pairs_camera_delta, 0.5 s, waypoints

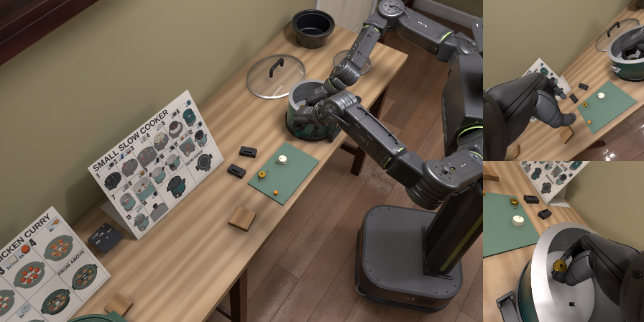R 261 -170 1762, -1 73 68, -99 -8 7, 12, tips 13 23 104, 13 56 105, 6 38 53, -9 36 47, -18 35 43. L 189 -92 1420, 1 60 80, 76 52 -39, 20, tips 13 -17 104, 13 -62 105, 6 -37 62, -9 -34 55, -19 -34 49. Base. Camera 1399, 0 -60 -80

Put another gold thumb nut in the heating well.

R: position x=+0 y=+6 z=+8 rotation rx=+0.0 ry=-0.1 rz=-0.1 grip=-12 thumb thumb_x=+1 thumb_y=+11 thumb_z=-3 index index_x=+1 index_y=-11 index_z=-3 middle middle_x=+0 middle_y=-1 middle_z=+1 ring ring_x=+1 ring_y=-1 ring_z=+1 little little_x=+0 little_y=+0 little_z=+0 | L: position x=+0 y=+0 z=+0 rotation rx=-0.3 ry=+0.0 rz=+0.4 grip=+1 thumb thumb_x=+1 thumb_y=+1 thumb_z=+0 index index_x=+1 index_y=+0 index_z=+0 middle middle_x=+0 middle_y=+0 middle_z=+0 little little_x=+0 little_y=+0 little_z=+0 | base forward=-1 left=+0 turn_left=+0.0
